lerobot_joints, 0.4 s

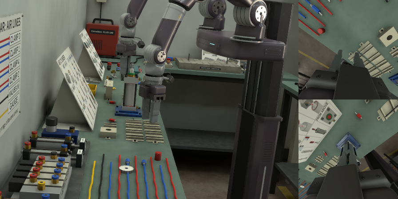R joints -5 37 35 83 0 25 51, 464 -151 185, 0 0 -100, -73 -69 0, 11. L joints 20 56 29 70 0 25 -1, 473 339 110, 0 0 -100, 34 -94 0, 39. Torso joints 925. Base. Camera 931 1868 543, -27 -93 -22, -96 26 9
{"right_j1.pos": -5.1, "right_j2.pos": 36.9, "right_j3.pos": 35.2, "right_j4.pos": 83.0, "right_j5.pos": 0.4, "right_j6.pos": 24.8, "right_j7.pos": 51.2, "right_grip.pos": 11, "left_j1.pos": 20.1, "left_j2.pos": 55.7, "left_j3.pos": 29.2, "left_j4.pos": 70.4, "left_j5.pos": 0.5, "left_j6.pos": 24.6, "left_j7.pos": -0.6, "left_grip.pos": 41, "t1.pos": 925.0, "forward.pos": 0.0, "left.pos": 0.0, "turn_left.pos": 0.0}

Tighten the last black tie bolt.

{"right_j1.pos": -4.9, "right_j2.pos": 35.4, "right_j3.pos": 36.4, "right_j4.pos": 85.0, "right_j5.pos": -0.4, "right_j6.pos": 23.2, "right_j7.pos": 104.1, "right_grip.pos": 0, "left_j1.pos": 20.1, "left_j2.pos": 55.6, "left_j3.pos": 29.3, "left_j4.pos": 70.5, "left_j5.pos": 0.4, "left_j6.pos": 24.5, "left_j7.pos": -0.6, "left_grip.pos": 41, "t1.pos": 925.1, "forward.pos": 0.0, "left.pos": 0.0, "turn_left.pos": 0.0}
